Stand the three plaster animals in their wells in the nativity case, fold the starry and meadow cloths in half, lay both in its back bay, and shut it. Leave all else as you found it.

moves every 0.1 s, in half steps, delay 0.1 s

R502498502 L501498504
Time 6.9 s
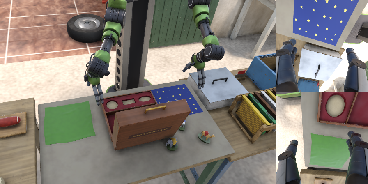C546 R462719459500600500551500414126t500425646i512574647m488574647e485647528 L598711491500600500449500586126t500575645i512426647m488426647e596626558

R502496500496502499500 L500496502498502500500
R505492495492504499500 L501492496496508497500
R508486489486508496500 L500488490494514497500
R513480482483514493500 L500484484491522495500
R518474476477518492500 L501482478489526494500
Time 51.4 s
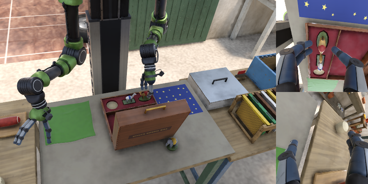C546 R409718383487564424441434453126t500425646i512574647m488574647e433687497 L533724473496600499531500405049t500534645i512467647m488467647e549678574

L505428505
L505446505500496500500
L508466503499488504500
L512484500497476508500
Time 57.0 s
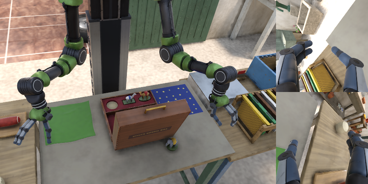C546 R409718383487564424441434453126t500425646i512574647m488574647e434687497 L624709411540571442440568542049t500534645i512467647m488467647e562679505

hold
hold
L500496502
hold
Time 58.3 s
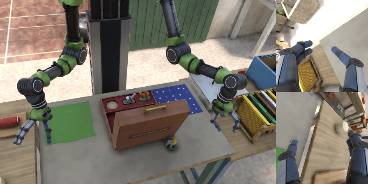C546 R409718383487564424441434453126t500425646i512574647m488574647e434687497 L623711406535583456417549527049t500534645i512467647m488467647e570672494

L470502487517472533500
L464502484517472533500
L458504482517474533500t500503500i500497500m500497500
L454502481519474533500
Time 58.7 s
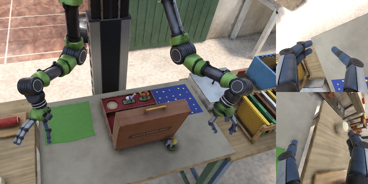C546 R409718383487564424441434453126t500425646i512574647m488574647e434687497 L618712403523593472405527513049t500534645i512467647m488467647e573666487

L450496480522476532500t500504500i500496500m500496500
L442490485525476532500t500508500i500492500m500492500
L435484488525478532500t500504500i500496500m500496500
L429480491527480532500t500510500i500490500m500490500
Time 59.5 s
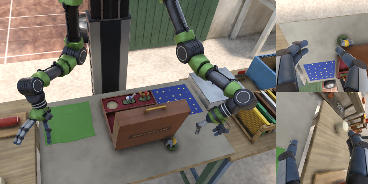C546 R409718383487564424441434453126t500425646i512574647m488574647e434687497 L596709398489599503401490487073t500546645i512455647m488455647e576653474

L422498494523488511500t500504500
L422504494521490505500
L420506494522492503500
L422508494520492503500
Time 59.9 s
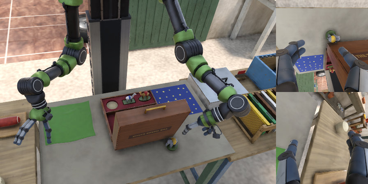C546 R409718383487564424441434453126t500425646i512574647m488574647e434687497 L582709397480597516404484477089t500554646i512448647m488448647e573651470

L426506495518494503500
L438506497514494502500
L454502499510496501500
L474500500
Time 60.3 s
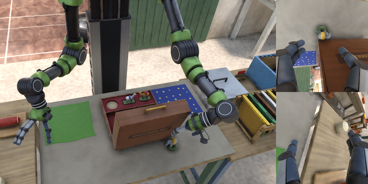C546 R409718383487564424441434453126t500425646i512574647m488574647e434687497 L569710395478594526405485471089t500554646i512448647m488448647e567650466

hold
hold
L499500504
hold
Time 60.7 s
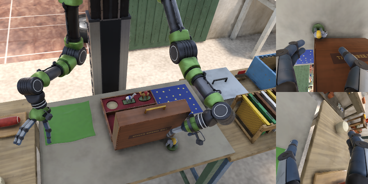C546 R409718383487564424441434453126t500425646i512574647m488574647e434687497 L566710395477593528406486470089t500554646i512448647m488448647e566649465

hold
R500496502 L500502502
Re499512494 L500510502e503504494
Re497524491 L500522502e503518494
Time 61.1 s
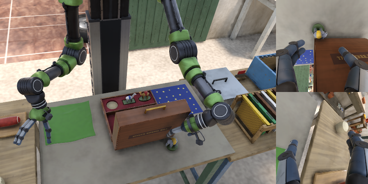C546 R409718383487564424441434453126t500425646i512574647m488574647e434687497 L566711395477593528406486470089t500554646i512448647m488448647e566649466

Re496536489 L499532504e503530496
Re496542487 L499538504e503536496
Re494544485 L499540504e503540496
Re494544485 L499542504e503540496
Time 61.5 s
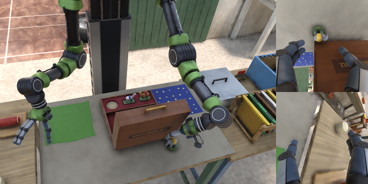C546 R409718383487564424441434453126t500425646i512574647m488574647e433692496 L566717395477593528406485470089t500554646i512448647m488448647e566654465

R500498502e494542485 L499538504e503536496
R500500502e496536487 L500532502e503530496
Re496526489 L500524502e503520494
L500514502e503510494
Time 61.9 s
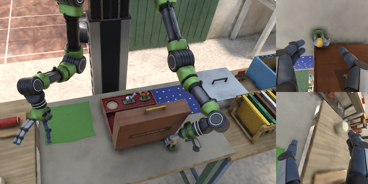C546 R409718383487564424441434453126t500425646i512574647m488574647e432699494 L566724395477593528406485470089t500554646i512448647m488448647e566662466

hold
hold
hold
L499502506
L499506508t500499500
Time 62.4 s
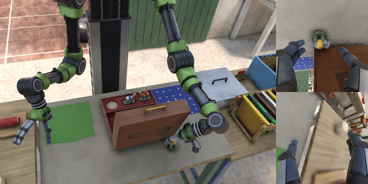C546 R409718383487564424441434453126t500425646i512574647m488574647e432701493 L566725395477593528406485470089t500554646i512448647m488448647e566664465

L497510510
L496514512
L494520515t500496500i500503500m500503500
L494524515t500499500i500501500m500501500
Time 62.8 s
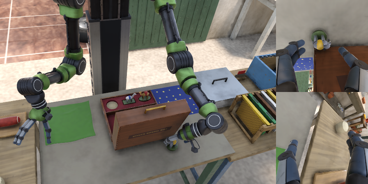C546 R409718383487564424441434453126t500425646i512574647m488574647e432701493 L565727396477593528406486470088t500553646i512448647m488448647e566665466

L492526515t500497500i500502500m500502500
L492526515t500499500i500500499m500500499
L492524515t500501500
L494522515t500501500
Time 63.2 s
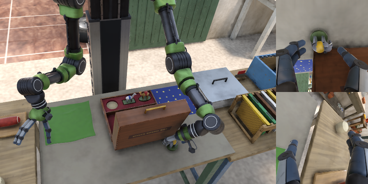C546 R409718383487564424441434453126t500425646i512574647m488574647e432701493 L564732399477593528406486470084t500551646i512450647m488450647e565668468

L494516511
L495512509i500500501m500500501
L495504505500500502500
L497502504
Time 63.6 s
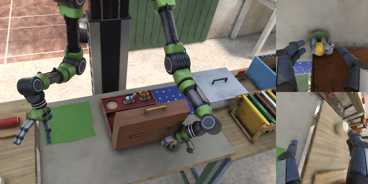C546 R409718383487564424441434453126t500425646i512574647m488574647e432701493 L563735400477593528406486470085t500551646i512449646m488449646e564670470

hold
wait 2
Lt500496500i500503500m500503500
Lt500495500i500504500m500504500
hold
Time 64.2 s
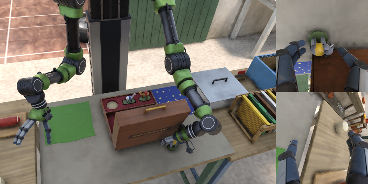C546 R409718383487564424441434453126t500425646i512574647m488574647e432701493 L563735400476593528406485470084t500551646i512450647m488450647e564669470

Lt500495500i500504500m500504500
Lt500495500i500504500m500504500
Lt500495500i500504500m500504500
Lt500495500i500504500m500504500
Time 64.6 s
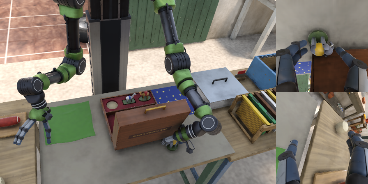C546 R409718383487564424441434453126t500425646i512574647m488574647e432701493 L563735400476593528406485470073t500545646i512454647m488454647e564669470

Lt500495500i500504500m500505500
Lt500495500i500504500
Lt500495500i500505500m500505500
Lt500501500i500505500m500505500
